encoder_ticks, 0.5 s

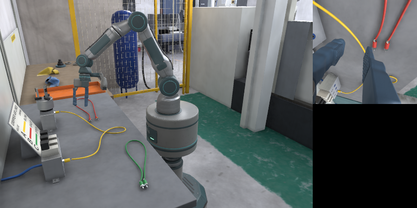R joints 23 19 111 24 48 -117, 523 -129 98, 19 25 -95, -96 24 -13, 43. Torso joints 99. Base. Camera 768 1195 618, -44 -81 -38, -88 48 -1
2313,2267,3308,2325,2596,720,43,99,0,0,2048

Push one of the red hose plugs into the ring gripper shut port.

2219,2340,3235,2096,2718,850,43,99,0,0,2048
